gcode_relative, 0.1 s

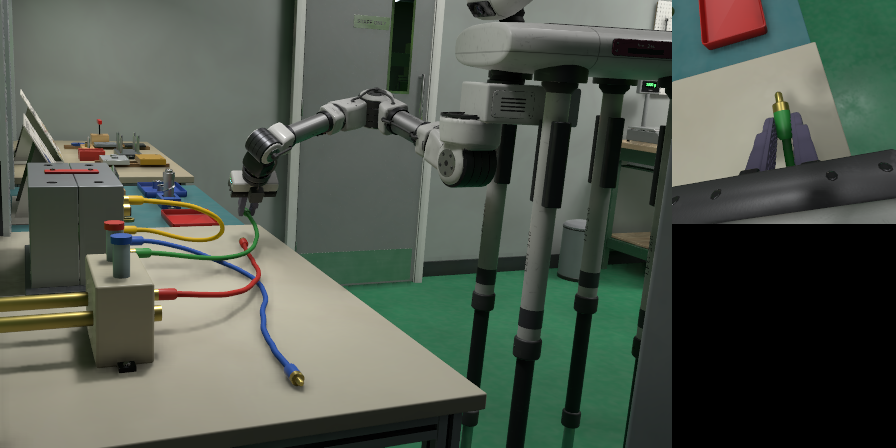R 721 -236 920, 16 -59 -79, -96 -26 0, 17. Base. Camera 698 1577 1281, -11 -97 -21, -99 10 6

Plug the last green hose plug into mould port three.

G91 G1 X8.2 Y7.5 Z17.7 A0.0 B0.0 C6.1 S0.0
